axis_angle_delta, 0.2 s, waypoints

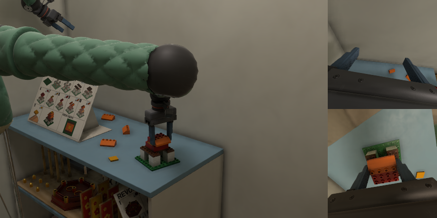R 577 -410 99, 0 1 -100, -98 22 0, 63. L 705 380 440, 75 -18 -64, -8 -98 18, 110. Base. Camera -312 -1281 643, 68 66 -32, 69 -72 -1

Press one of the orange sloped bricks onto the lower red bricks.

right position: 0.0 0.0 -0.5; gripper: 5.3
left position: 0.0 0.0 0.0; rotation: 0.00 0.91 -0.41 0.7
base: 0.0 0.0 0.0
